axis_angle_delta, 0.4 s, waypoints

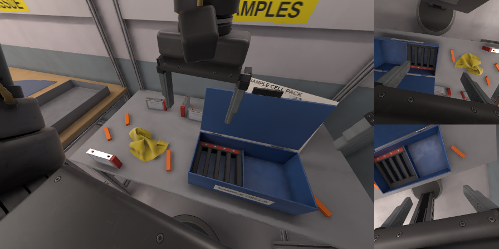R 372 -266 1208, 0 0 -100, 0 -100 0, 110. L 306 81 1263, 0 0 -100, 0 100 0, 110. Base. Head 22 47. Camera 124 30 1418, 63 25 -73, 37 -93 0

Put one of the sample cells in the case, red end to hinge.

base: -2.6 -0.1 2.9
head: -0.6 -0.1
